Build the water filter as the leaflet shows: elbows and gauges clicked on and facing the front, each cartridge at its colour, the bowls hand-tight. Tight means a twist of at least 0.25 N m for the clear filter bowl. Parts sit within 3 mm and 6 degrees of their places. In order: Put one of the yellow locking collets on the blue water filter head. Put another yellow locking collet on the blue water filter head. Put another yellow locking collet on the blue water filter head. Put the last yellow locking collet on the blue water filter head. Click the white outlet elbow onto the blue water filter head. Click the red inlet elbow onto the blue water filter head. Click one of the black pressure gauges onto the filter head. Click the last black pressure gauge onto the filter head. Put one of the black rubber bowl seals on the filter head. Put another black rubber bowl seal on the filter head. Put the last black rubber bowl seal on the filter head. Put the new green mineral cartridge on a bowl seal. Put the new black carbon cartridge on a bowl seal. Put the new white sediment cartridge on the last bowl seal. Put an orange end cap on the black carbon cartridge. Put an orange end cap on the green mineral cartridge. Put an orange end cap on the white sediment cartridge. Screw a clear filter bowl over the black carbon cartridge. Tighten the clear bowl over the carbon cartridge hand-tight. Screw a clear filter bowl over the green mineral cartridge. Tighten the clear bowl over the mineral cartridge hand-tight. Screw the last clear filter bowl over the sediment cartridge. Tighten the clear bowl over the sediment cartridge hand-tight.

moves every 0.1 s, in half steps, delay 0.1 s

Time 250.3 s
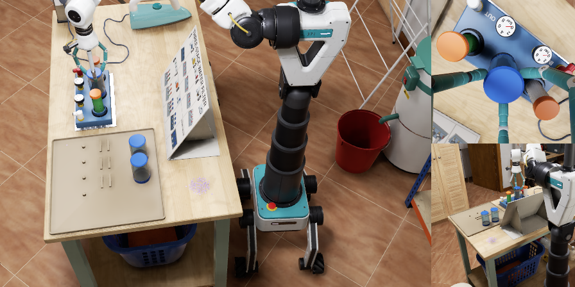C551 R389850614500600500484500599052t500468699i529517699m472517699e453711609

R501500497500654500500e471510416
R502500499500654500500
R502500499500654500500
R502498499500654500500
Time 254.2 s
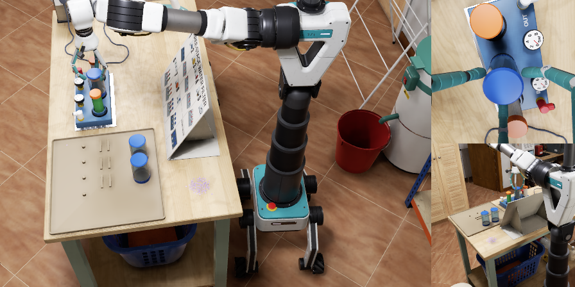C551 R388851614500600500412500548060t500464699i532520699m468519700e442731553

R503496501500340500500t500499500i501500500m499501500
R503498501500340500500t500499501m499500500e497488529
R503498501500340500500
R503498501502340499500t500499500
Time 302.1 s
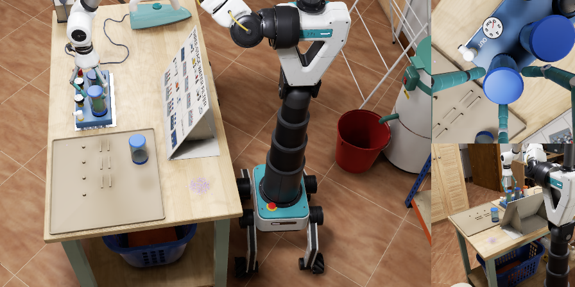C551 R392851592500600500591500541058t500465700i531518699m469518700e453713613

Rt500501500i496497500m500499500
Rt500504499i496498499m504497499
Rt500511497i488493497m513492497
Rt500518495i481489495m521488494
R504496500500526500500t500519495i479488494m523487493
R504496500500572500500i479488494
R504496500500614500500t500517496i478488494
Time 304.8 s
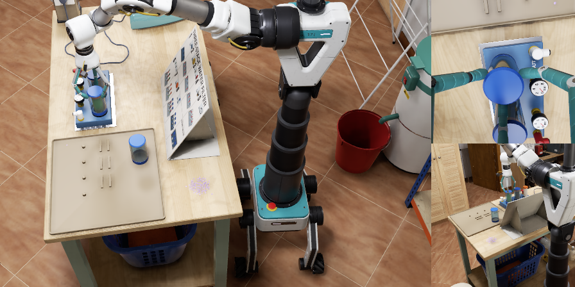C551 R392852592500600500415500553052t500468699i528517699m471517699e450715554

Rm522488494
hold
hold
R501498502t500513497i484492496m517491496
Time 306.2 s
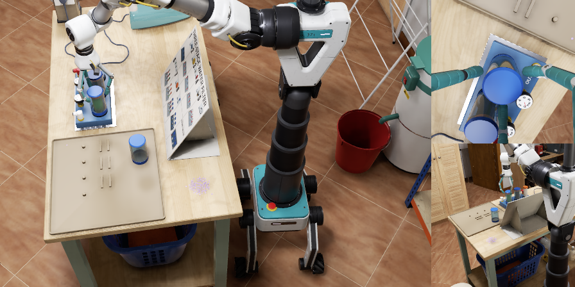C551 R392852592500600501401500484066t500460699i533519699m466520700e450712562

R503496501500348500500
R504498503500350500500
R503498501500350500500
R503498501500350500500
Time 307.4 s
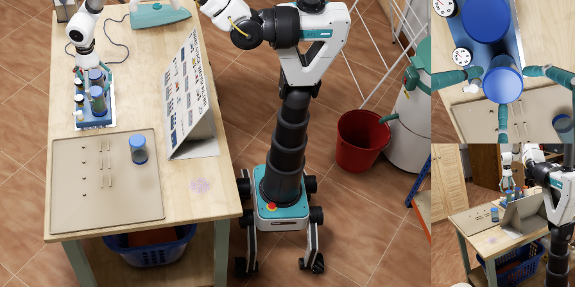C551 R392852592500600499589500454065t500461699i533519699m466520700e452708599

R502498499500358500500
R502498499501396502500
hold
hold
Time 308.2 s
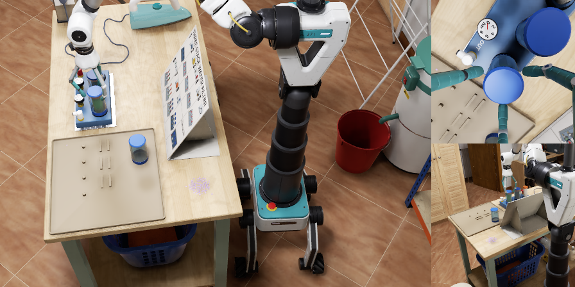C551 R392852592500600500596500530065t500461699i533519699m466520700e453712610

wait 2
Rt500503500i498499500m503499500
Rt500505500i496498500m505498500
Rt500505500m505498500
Rt500505500i496497500m505497500
Rt500505500i496497500m505497500
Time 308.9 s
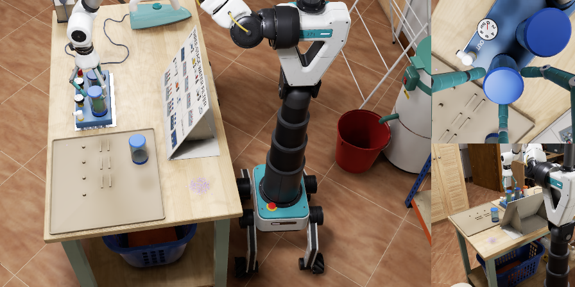C551 R392852592500600500596500530057t500465699i531518699m470518700e453712610

Rt500503499m504497499
Rt500511497i486492496m514491496
Rt500519495i476486493m524486492
R503496501500508500500t500521494i473485491m527484491
R503496501500546500500
R504496500500590500500t500520495
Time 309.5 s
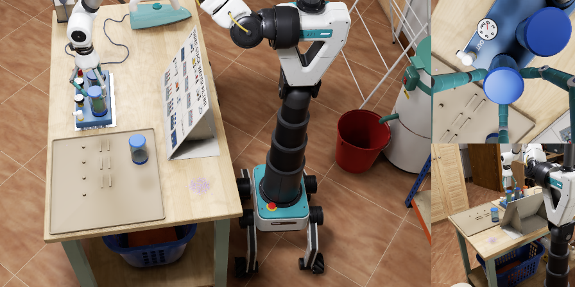C551 R392852592500600499596500528052t500468698i529517699m472517699e453712610

R504496500500624500500i474484492
R504496498500640500500
R504496498500646500500
R504496498500648500500
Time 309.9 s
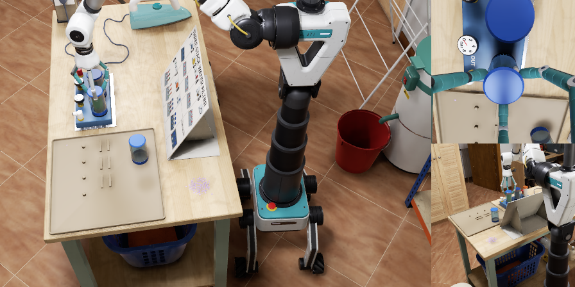C551 R392852592500600499593500464052t500468698i529517699m472517699e452709603

R504496498500648500500
R504496498500648500500
R504496500500648500500
R504496498500648500500
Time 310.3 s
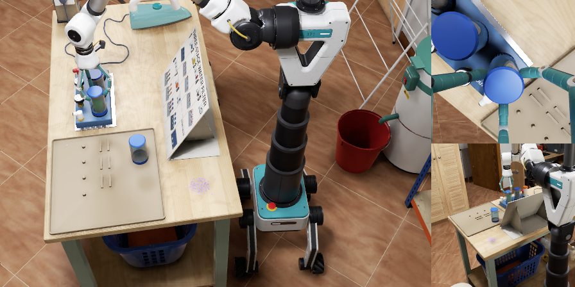C551 R392852592500600499537500407052t500468698i529516699m473517699e451707591

R504496498500648500500e486514426
R504496498500648500500
R504496498500648500500
R504496498500648500500
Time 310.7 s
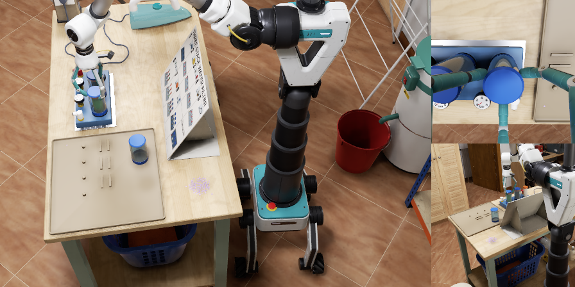C551 R392852592500600500457500410052t500468698i529516699m472516699e451707579

R504496498500648500500
R502496499500644500500
R502496499500632500500
R502496499500618500500
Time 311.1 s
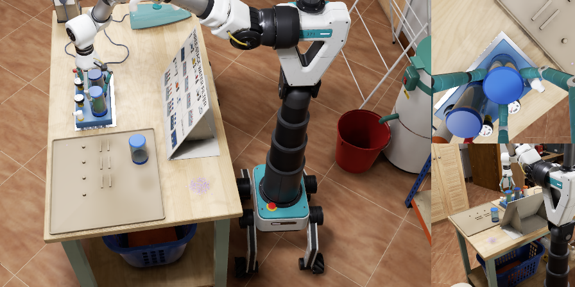C551 R392852592500600500405500469052t500468698i529516699m472516699e450710567

R502496499500596500500
R501496497500576500500i472488491m523483492
R501496497500550500500i469492491m520478492
Ri467496491m517475492
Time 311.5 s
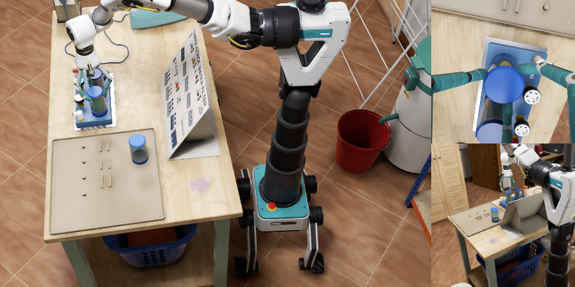C551 R392852592500600500402500520052t500468698i532510699m477522699e449713559

Ri466499492m516472492
Ri466500492m515470492
Ri466501492m515469492
Ri465502491m515468491
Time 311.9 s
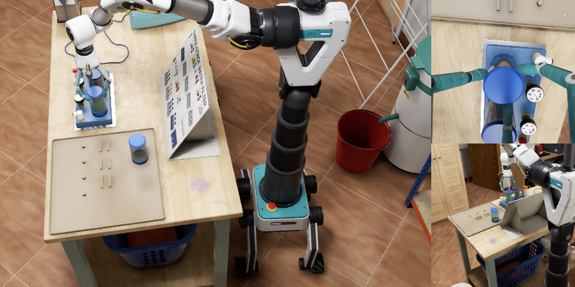C551 R392852592501600500404501527052t500468698i531510699m476522699e449714557

R502496499t500510498i485497497m510488497
R502498499t500501500i500499500m501501500
Rt500499500i501500500m500501500
R502496499t500498500i501501500m499500500
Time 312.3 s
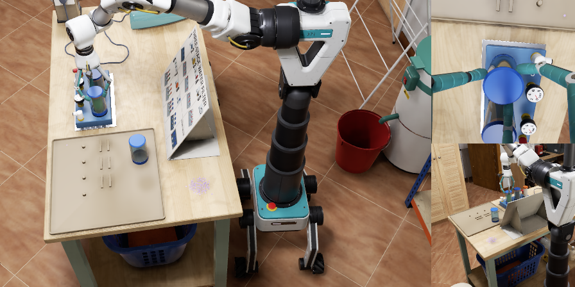C551 R392852592500600500404500527054t500467699i532509699m476524699e449714557

Rt500498500i502502500m499500500
R503494501t500498500i502502500m498500500
R503490501t500497500i503502500m497501500
R504482503
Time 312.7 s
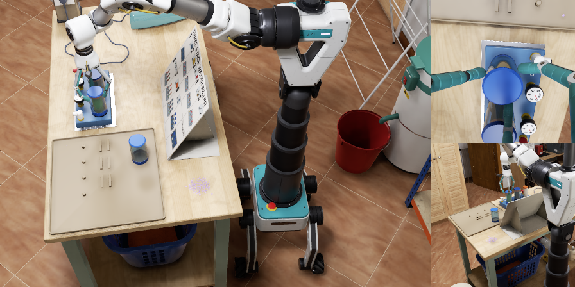C551 R392852592500600500404500528059t500464699i534511699m473525699e449714557

R503468501i501503500m496499500
R502448499500498500500i500505500m496497500
R500428491500484500500t500499500i499505500m496496500e522476491
R494410480500460500500t500499501i499504501m497497500
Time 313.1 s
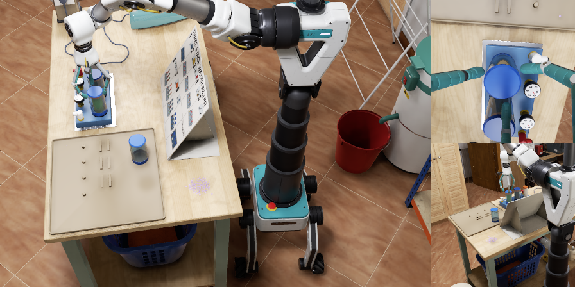C551 R392847592500600500404500528064t500462699i535516699m469523699e451712556

R489408465500436500500t500499501m498498500
R485422454500416500500i499502500
R484444448500404500500m499499500
R484466443500398500500
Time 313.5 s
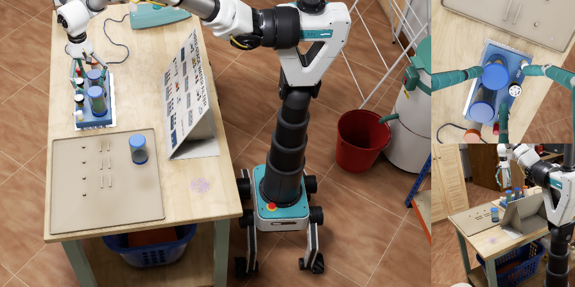C551 R390834586500600500400500493065t500461700i534519699m466520699e457705555

R484478443500396500500
R484488443500394500500
R485494442500394500500
R487498441500396500500
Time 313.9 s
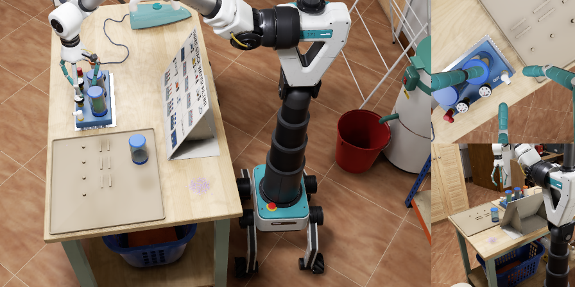C551 R387831577500600500420500439065t500461700i534520699m466520699e459701559

R489502440500396500500
R492504438500396500500
R495506439498396501500
R498506440498396501500
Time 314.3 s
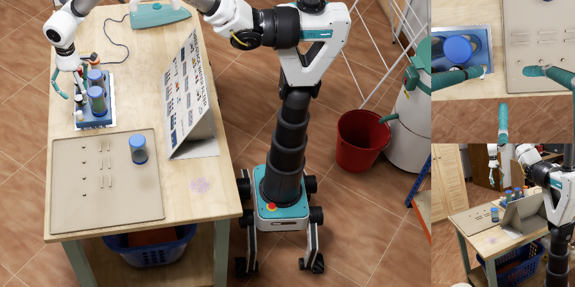C551 R385831567500600501467501406065t500461700i534520699m466520699e459701564

R501506438500396500500
R504506439500396500500
R507504449500412500500
R506502468500444500500
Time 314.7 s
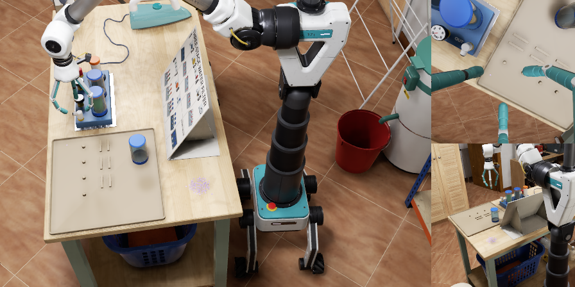C551 R384833557500600500524500403065t500461700i534520699m466520699e457701568

R504498486
hold
hold
hold
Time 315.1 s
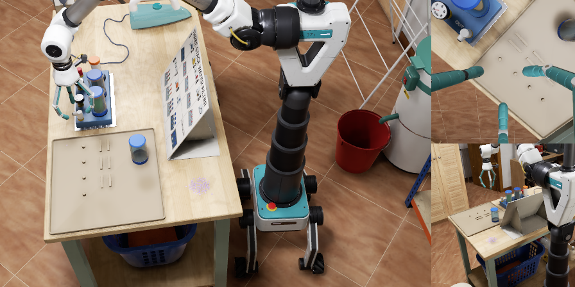C551 R385833554500600500541501409065t500461700i534520699m466520699e456702570

hold
hold
R505498504
R503498505
R503498505
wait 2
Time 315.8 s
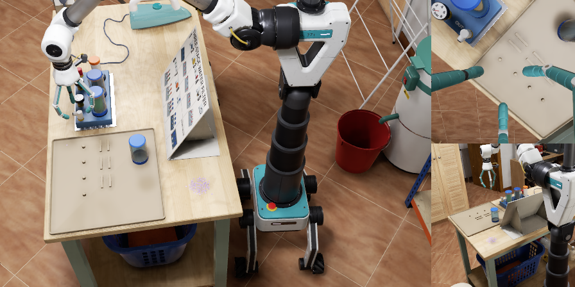C551 R385833555500600500541500409065t500461700i534520699m466520699e456702570

hold
R509500484500466500500
R516502467500434500500
R527504452500408500500
R533506451500400500500
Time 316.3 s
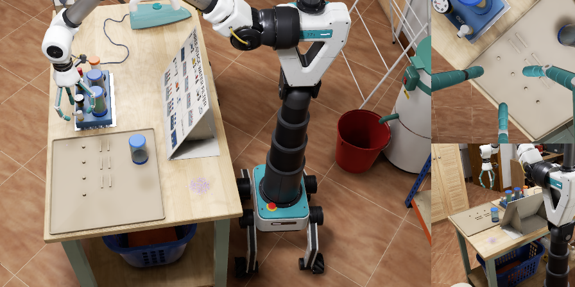C551 R386834553500600500553500415065t500461700i534520699m466520699e456702571

R542506455500396500500
R547506460500394500500
R553506468499394498500
R556506473499396498500
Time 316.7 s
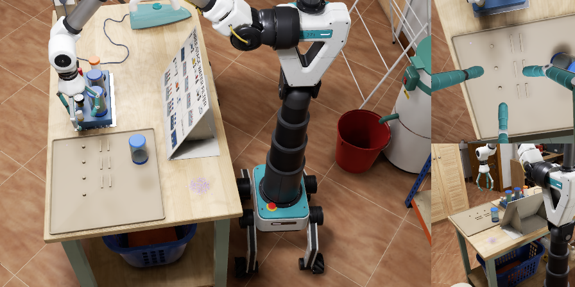C551 R391835545500600500590500457065t500461700i534520699m466520699e455702576

R559508478499396498500
R559508483498396501500
R561508488498396501500
R563508491500396500500
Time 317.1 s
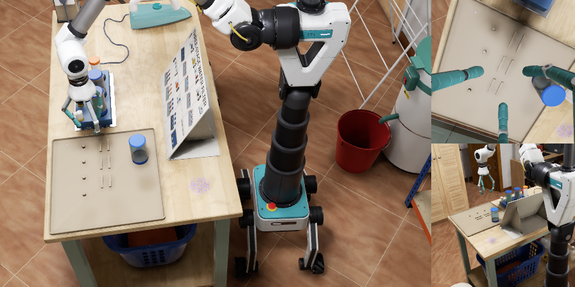C551 R400837541500600500599500514065t500461700i534520699m466520699e455703582

R564508498500396500500
R565510500500396500500
R564510502500396500500
R564512505500396500500
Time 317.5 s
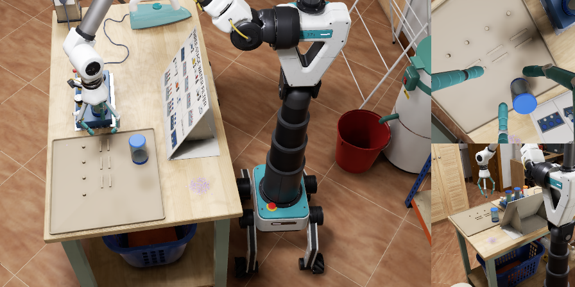C551 R410838540500600500575500566065t500461700i534520699m466520699e455703590

R565512507502394499500
R565514507502394499500
R564516509500394500500
R564520509500396500500
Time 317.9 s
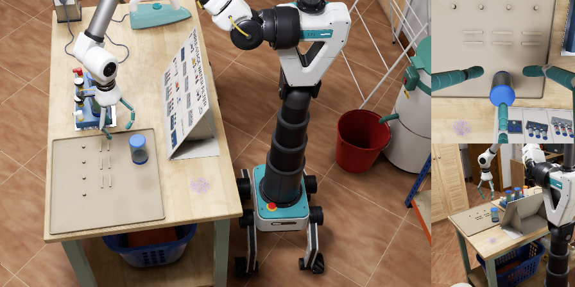C551 R420841540500600500526500597065t500461700i534520699m466520699e454705597

R563524512500396500500
R561528513502400499500
R553534510502414499500
R541536510500432500500
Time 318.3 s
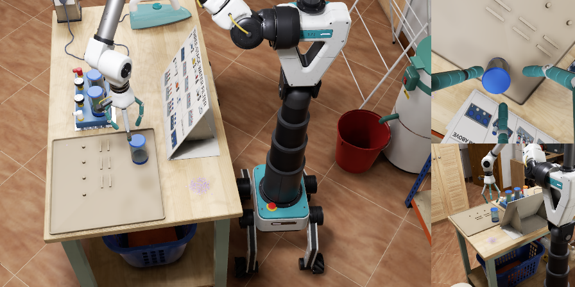C551 R429845542500600500469500595065t500461700i534520699m466520699e453709603

R526532507499458498500
R515524503
hold
hold
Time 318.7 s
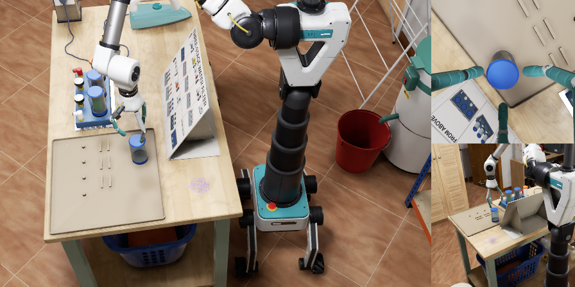C551 R434850543500600500442500581065t500461700i534520699m466520699e451713604

R503500501
hold
hold
R503510501t500497500i503501500m497502500
R502522499
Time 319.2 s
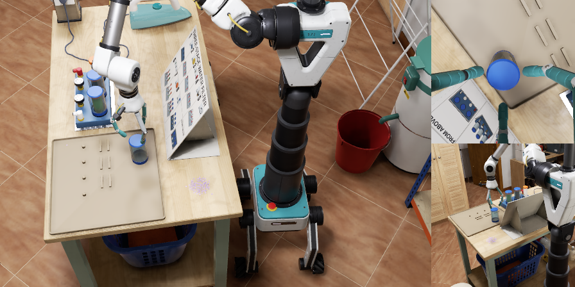C551 R435851543501600500441500581065t500461700i534520699m466520699e450713604

R500536500t500497500m498501500
R500540500
R500538500
R504530500
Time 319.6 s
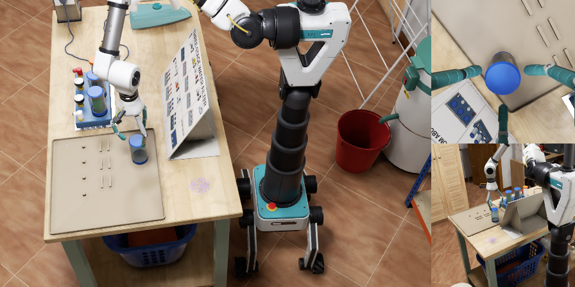C551 R434856543501600500442500581071t500458700i536521699m463521699e448716601

R503520501
R503512501
hold
hold
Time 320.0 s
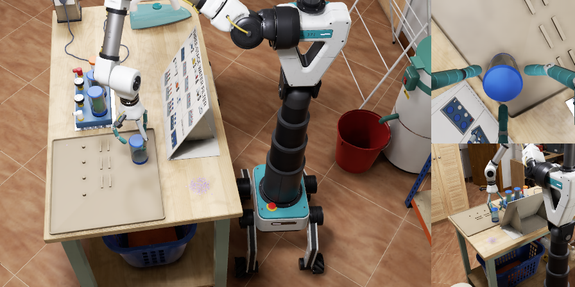C551 R434860543501600500442501581071t500458700i536521699m463521699e446718599

hold
hold
Rt500505500i496498500m504498500
hold
Rt500505500i496498500m504498500
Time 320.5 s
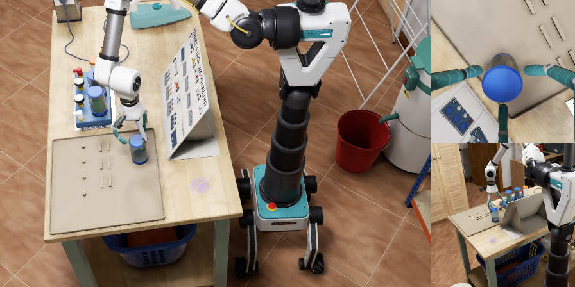C551 R434861543501600500442500581067t500460700i535520699m465520699e446718599

Rt500505500i496498500m504497500
Rt500505500i496498500m504497500
Rt500505500i496498500m504497500
Rt500499500i500500501m504498500
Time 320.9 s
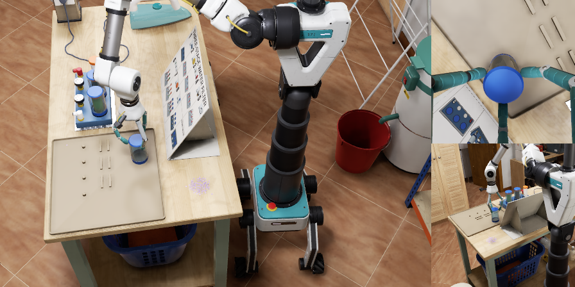C551 R434861543501600500442500581056t500466700i530518699m470517699e446718599

Rt500504499i496497499m504498499
Rt500511497i488492497m512493497
Rt500518496i480488494m519489495
R503496501t500518496i478487494m521488494
R503490501
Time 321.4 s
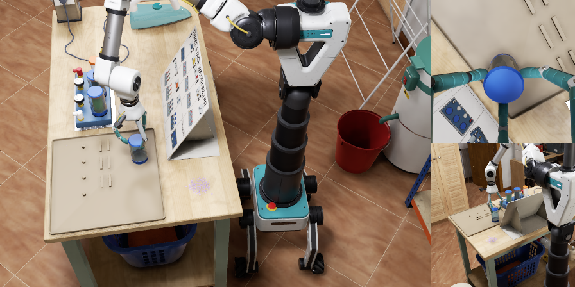C551 R434861543501600500442500581053t500468699i529517699m472516699e446718599

R503482501t500516496
R504472500
R496462500
R478452500500498500500
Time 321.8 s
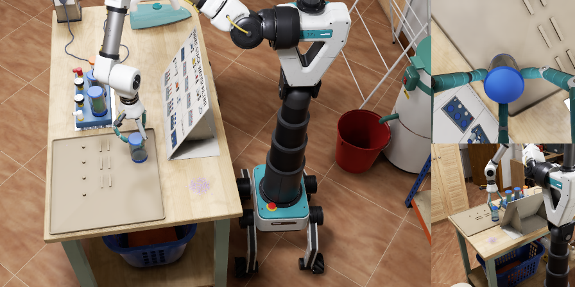C551 R434858543501600500441500581052t500468699i529518699m472517699e447717600

R448444500500496500500
R412438501
R379438503500494500500
R354438507500494500500
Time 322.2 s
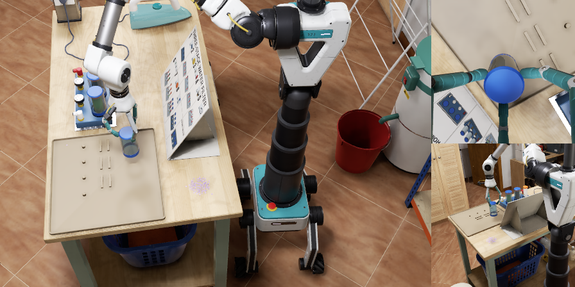C551 R425850543501600500440500580052t500468699i529518699m472517699e449715605

R342442513500492500500
R337444520501492502500
R338448531501492502500
R339450542499492503500
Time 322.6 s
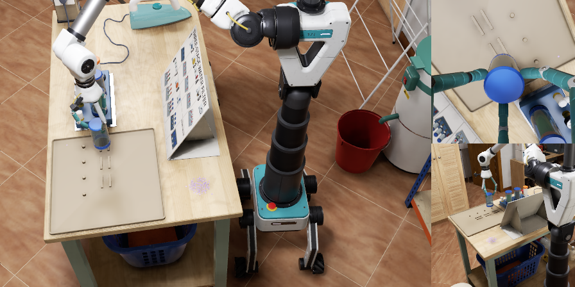C551 R399841545501600500437500577052t500468699i529518699m472517699e447721608

R344452560499492503500
R351454578499492503500
R370454600501492502500
R393456622501490502500
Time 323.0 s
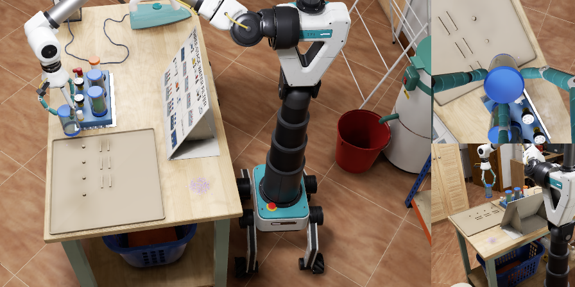C551 R374834555501600500433501575052t500468699i529518699m472517699e443728607

R421456641501490502500
R453456656501492502500
R484458667501492502500
R514458671501492502500t500515497i479485494
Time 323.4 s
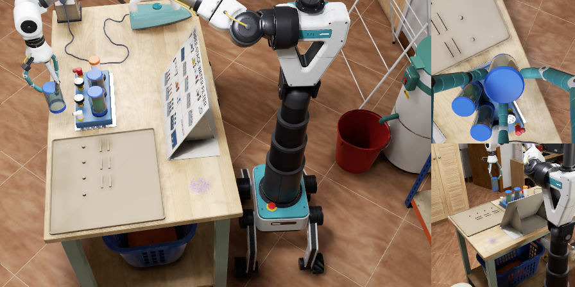C551 R361828578501600500430501571052t500468699i529518699m472517699e442732611

R538462670501492502500
R556466667501492502500
R570470662503492501500
R580474657502492499500
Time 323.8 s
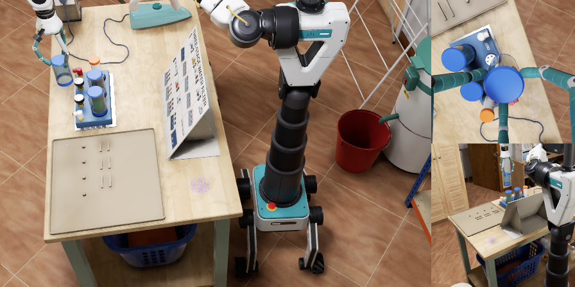C551 R366822605500600500426500568052t500468699i529517699m472517699e451728627

R577480638502492499500
R568488607499492498500e548460527
R556496581e524426469
R546500566502496499500e507410431
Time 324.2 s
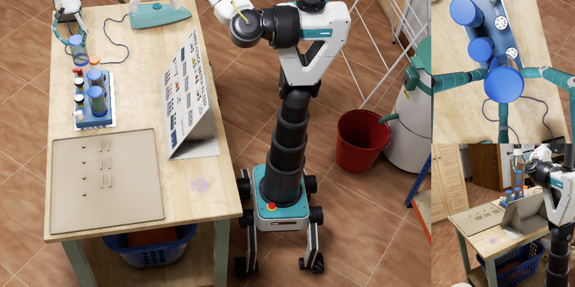C551 R377819626500600500423500564052t500468699i529517699m472517699e464724640

R539508556e498434436
R533516550e494466458
R523520535e490492481
R515520519500500500500e486508491
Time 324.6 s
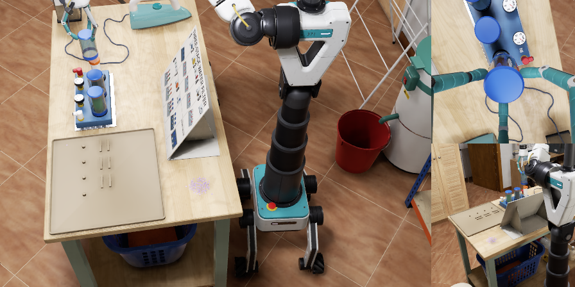C551 R383822636500600500423500563052t500468699i529517699m472517699e467711632

R506514503e485514497
R505510497e485516497
Re486514499
hold
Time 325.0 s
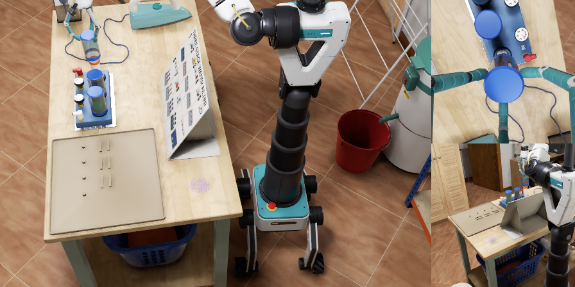C551 R384824637500600500422500563052t500468699i529517699m472517699e467710631

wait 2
Ri478487494m519487494
hold
R504496495
R503496494
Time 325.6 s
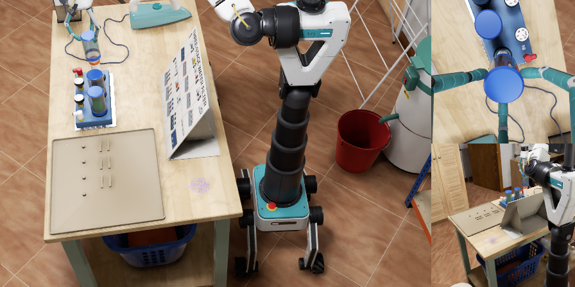C551 R384825637500600500422500563052t500468699i529517699m472516699e467710631

hold
hold
hold
hold
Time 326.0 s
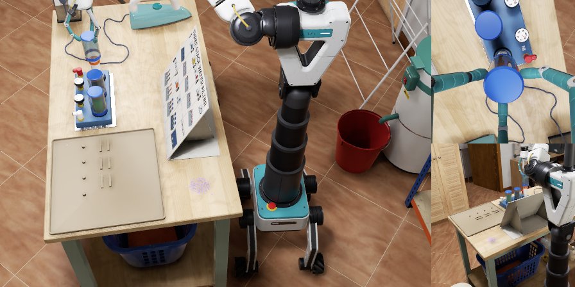C551 R384824637500600500422500563052t500468699i529517699m472516699e467710631

R504500498i479486494m521488494
R505506497498500501500
R505516497
R505528497
R505546497
